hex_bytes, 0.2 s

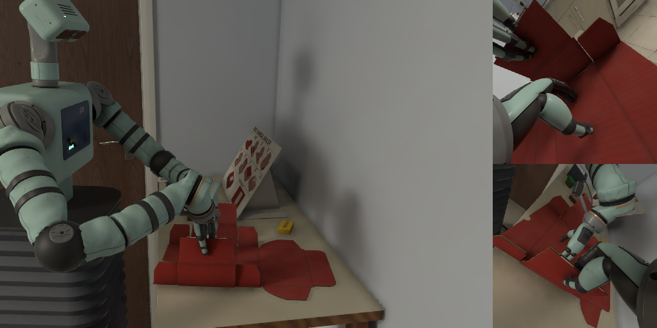R -85 498 935, 9 99 -10, 19 9 98, 0, tips 12 25 104, 17 34 102, 4 37 105. L -93 591 1029, -2 99 10, -26 -10 96, 56, tips 13 -5 104, 19 -74 105, 3 -74 105. Base. Camera 610, 1 28 96, 100 -3 0

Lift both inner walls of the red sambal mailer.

8027FD7FC800800800FFF7F377281B80D85A8277F384081A800800800800800800482800800800800800800800800800800800800
